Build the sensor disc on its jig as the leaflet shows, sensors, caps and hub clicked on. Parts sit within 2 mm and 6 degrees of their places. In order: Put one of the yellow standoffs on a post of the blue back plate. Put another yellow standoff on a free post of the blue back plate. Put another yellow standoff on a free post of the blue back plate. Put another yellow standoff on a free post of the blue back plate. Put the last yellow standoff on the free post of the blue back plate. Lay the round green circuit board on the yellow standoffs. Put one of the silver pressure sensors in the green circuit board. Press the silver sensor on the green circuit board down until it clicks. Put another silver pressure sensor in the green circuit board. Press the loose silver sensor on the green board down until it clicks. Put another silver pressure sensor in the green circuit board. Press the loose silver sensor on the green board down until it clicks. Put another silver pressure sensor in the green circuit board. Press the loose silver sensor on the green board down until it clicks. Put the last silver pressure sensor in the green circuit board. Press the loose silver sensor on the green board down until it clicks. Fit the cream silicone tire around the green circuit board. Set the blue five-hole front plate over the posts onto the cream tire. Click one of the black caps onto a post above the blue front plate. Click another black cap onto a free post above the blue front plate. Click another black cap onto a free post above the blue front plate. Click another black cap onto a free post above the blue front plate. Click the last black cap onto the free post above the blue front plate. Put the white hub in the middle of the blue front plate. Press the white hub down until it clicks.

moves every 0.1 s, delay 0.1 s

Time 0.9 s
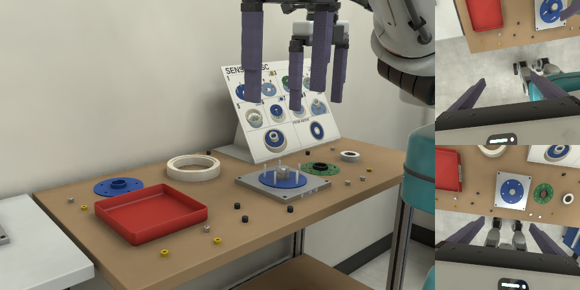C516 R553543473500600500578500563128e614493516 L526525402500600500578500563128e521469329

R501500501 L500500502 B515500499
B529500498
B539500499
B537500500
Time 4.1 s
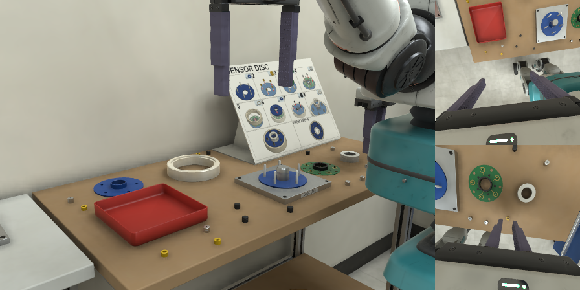C516 R603584517500600500577500564028e674512541 L515525415500600500577500563128e511468341

hold
hold
R500509500
R500518500
R500523500
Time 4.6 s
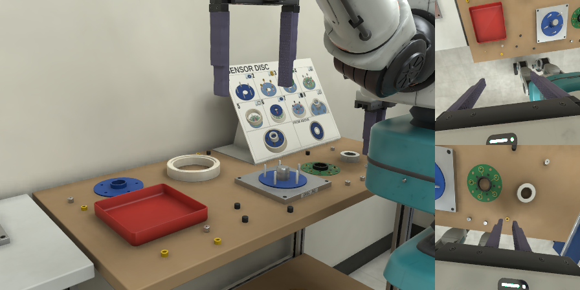C516 R603585517500600500577499564028e674513540 L515525415500600500577500563128e511468341

R500524499
R500519499
R500512500
R500505501
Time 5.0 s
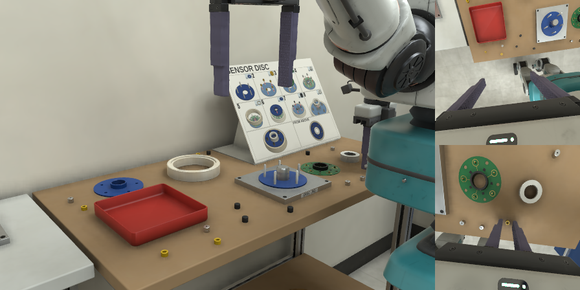C516 R603595517501600500577499564028e673517540 L515525415500600500577500563128e511468341

R500502500
hold
hold
R500499500500500500472
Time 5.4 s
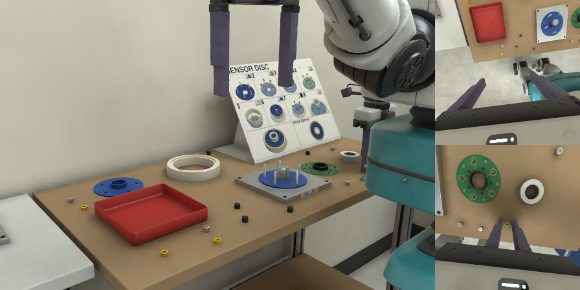C516 R603597517500600500577499564028e673517540 L515525415500600500577500563128e511468341

hold
hold
hold
hold
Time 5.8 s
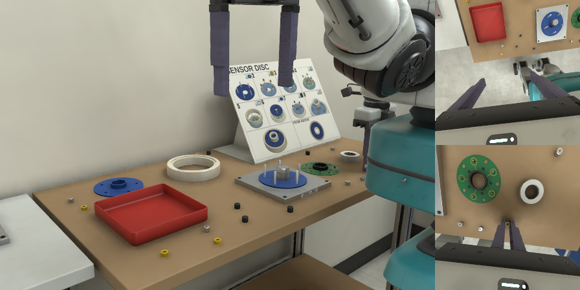C516 R603596517500600500577500564012e673517540 L515525415500600500577500563128e511468341

hold
R500499500
R500493500
R499484500
R497473499
R493465497499500500500
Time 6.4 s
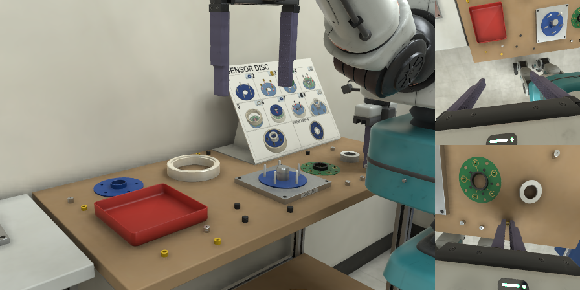C516 R603593517500600500577500564012e673516540 L515525415500600500577500563128e511468341

R480468492
R467476487e457488512
R456487484
R451496482
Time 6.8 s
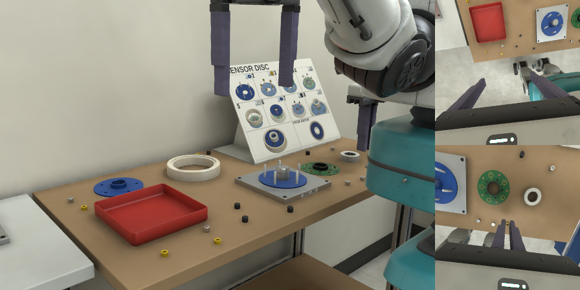C516 R595580514500600500577500563012e663511544 L515525415500600500577500563128e511468341

R449500481500500501500
R449500481
R448500480
R449501481
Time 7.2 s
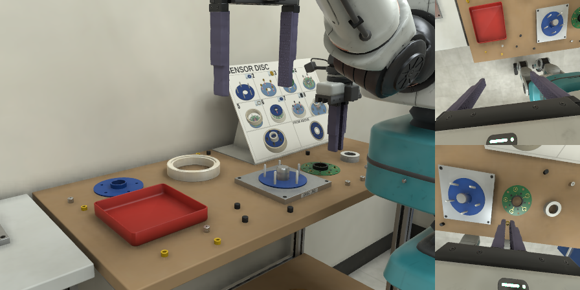C516 R573579506501600500577499563012e637511545 L515525415500600500577500563128e511468341

R455503484
R464505487
R478505492
R490504497
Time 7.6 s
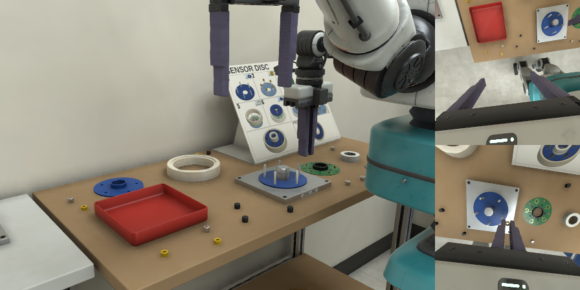C516 R553580499501600500577499563012e616512539 L515525415500600500577500563128e511468341

R497503500
hold
R500500500
hold
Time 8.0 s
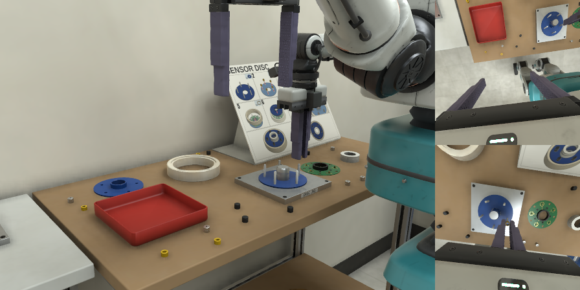C516 R551581498500600500577500563012e614513538 L515525415500600500577500563128e511468341

hold
R500502500
R500504499
R500505499
R500506500
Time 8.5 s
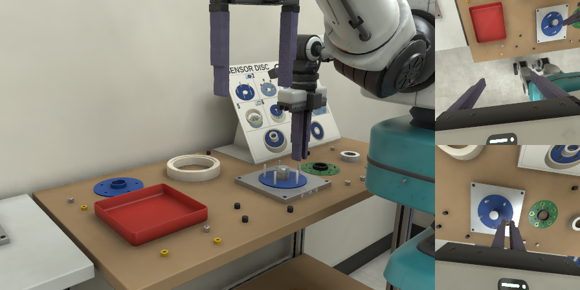C516 R551582498500600500577500563012e614513538 L515525415500600500577500563128e511468341

R500507500
R500508500
R500511500
R500514500
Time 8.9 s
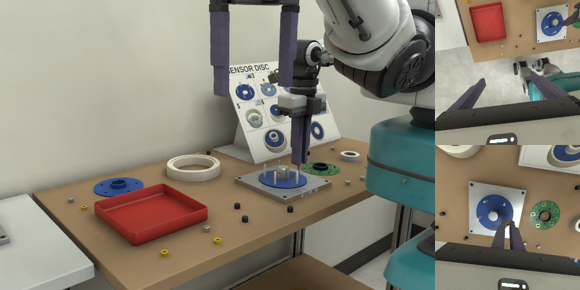C516 R551584498500600500577500563012e614514538 L515525415500600500577500563128e511468341

R500515500
R500514500
R499510500
R500506500
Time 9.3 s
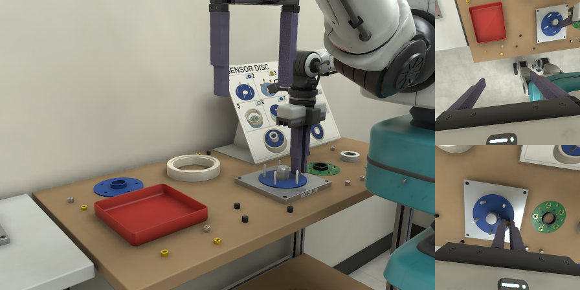C516 R551591498500600500577500563012e614518538 L515525415500600500577500563128e511468341

hold
R500501500
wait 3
R500500500500500500510
hold
hold
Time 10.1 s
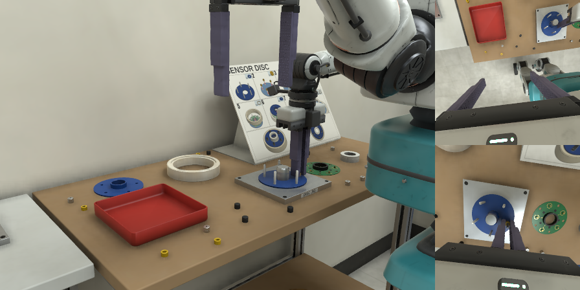C516 R551592498500600500577500563012e614518538 L515525415500600500577500563128e511468341

hold
R500499500
R500493500
R500485500
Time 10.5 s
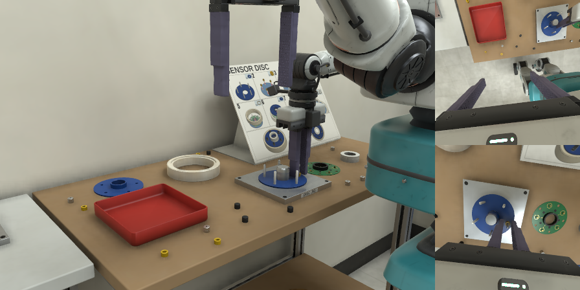C516 R551592498500600500577500563022e614518538 L515525415500600500577500563128e511468341

R501475500
R504469502
R515474507
R527482513e528486512
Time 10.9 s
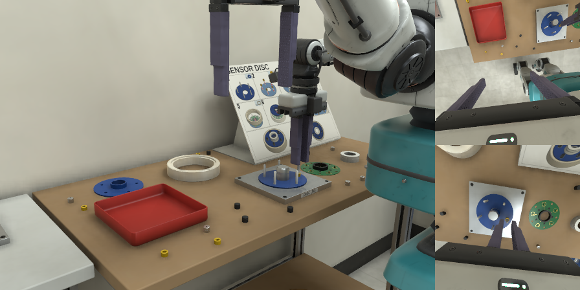C516 R551582498500600500577500564022e615513539 L515525415500600500577500563128e511468341

R539490519
R545496522
R547496522
R547493522
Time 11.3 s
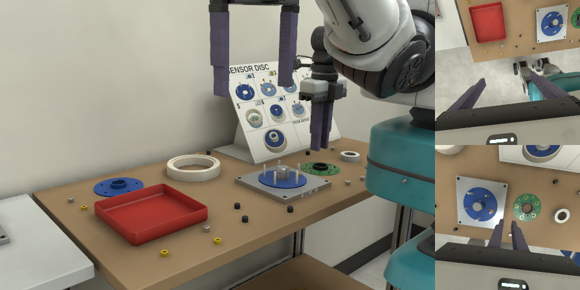C516 R567577505499600500577501564022e632510544 L515525415500600500577500563128e511469341

R547490522
R546489522
R546489523
R546489523
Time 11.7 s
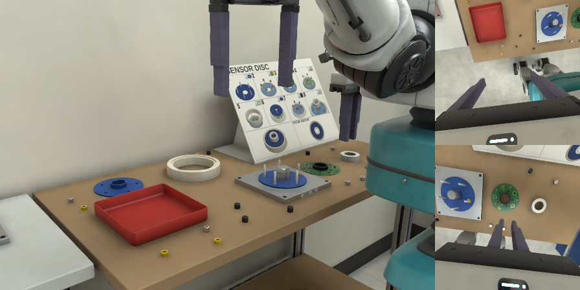C516 R587573515499600500577501563022e657508545 L515525415500600500577500563128e511469341

R544490521
R540490519
R530493514
R519496508
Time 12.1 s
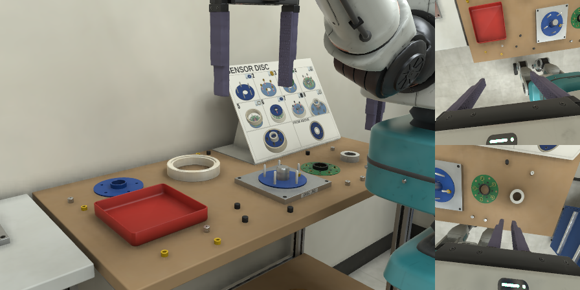C516 R606568524499600500577501563022e681508538 L515525415500600500577500563128e511469341

R509498504
R502499502
hold
hold
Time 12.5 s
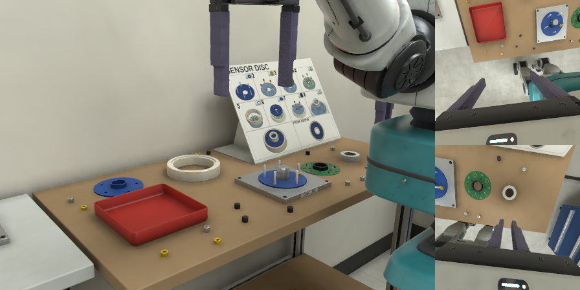C516 R612567526500600500577500564022e686508535 L515525415500600500577500563128e511469341

hold
hold
L499501500501499500500
L498501500502498499500
L497502500502498498500e499506495
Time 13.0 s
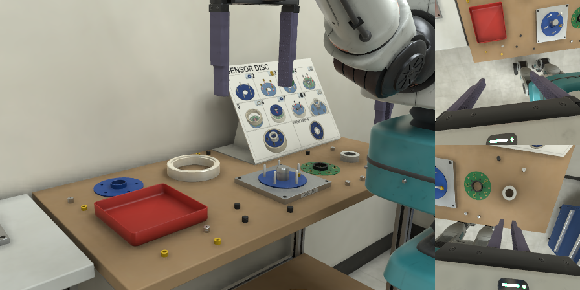C516 R611567526500600500577500563022e686508535 L515525415500600501577500564128e511469341

L495503501503497498500
L495504502504496498500e498511493
L495505502505496497500e498515492
L494506502505496496500e497517492
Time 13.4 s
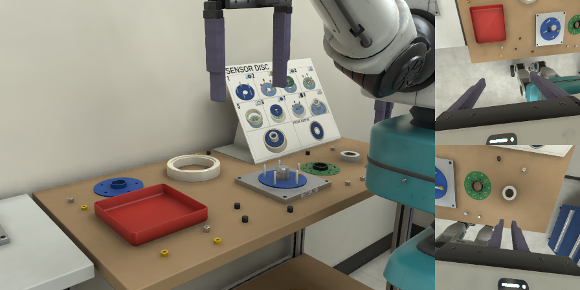C516 R611567526500600500577500563022e686508535 L513527416503600505574494567128e510473338

L493507503505495496500e496518493
L494508505506495495500
L495509506506496495500
L495511507505496495500e492522497
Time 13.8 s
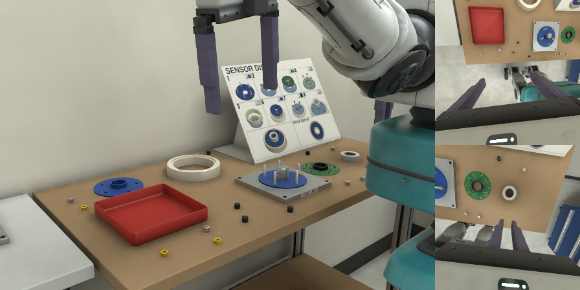C516 R611567526500600500577500563022e686508535 L511529417509599513569485571128e508482335

L496512509505496494500e490525498
L497513512506498494500e489526501
L498513514505499494500e487525503
L500514515504499495500e485524508
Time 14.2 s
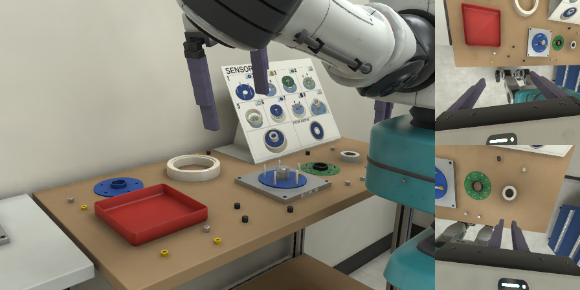C516 R611567526500600500577500563022e686508535 L509535421518596523563471572128e504492334

L501514517503500495500e483525510
L503514518503502495500e483522513
L504514519502503496500e482518515
L505514520501503498500e482513518
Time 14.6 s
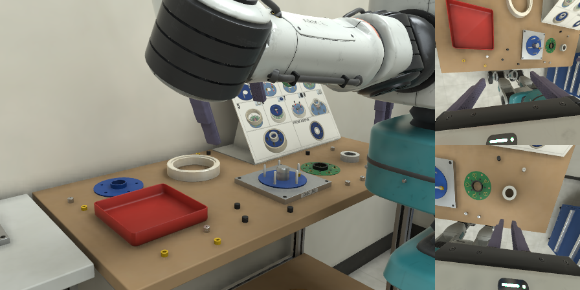C516 R611567526500600500577500563022e686508535 L509541428526592528560462570128e497503338

L506514520500503499500
L506515518499504499500
L506514517498505500500
L505513516497505502500
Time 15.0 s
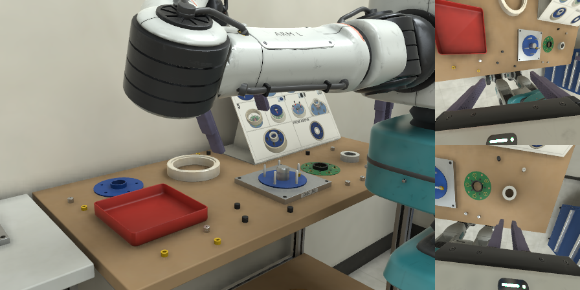C516 R611567526500600500577500563022e686508535 L511546436530592527562460567128e489508347

L504513515497504504500
L503513512496504505500
L501512509495504505500
L498512508495503506500
